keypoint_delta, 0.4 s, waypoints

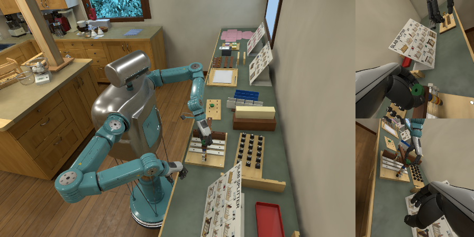R -84 819 562, 0 100 0, 87 0 50, 33, tips 15 23 124, 22 70 125, 4 71 125. L 73 851 814, 0 100 0, -48 -1 87, 27, tips 16 -25 124, 21 -68 125, 4 -66 125. Base. Camera 1893, -6 63 77, 100 9 0

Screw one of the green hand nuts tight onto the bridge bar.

R500500500504501503496501498t500500500i500499501m500500500 L499504502515499490481499509t501481495i499514496m500504499
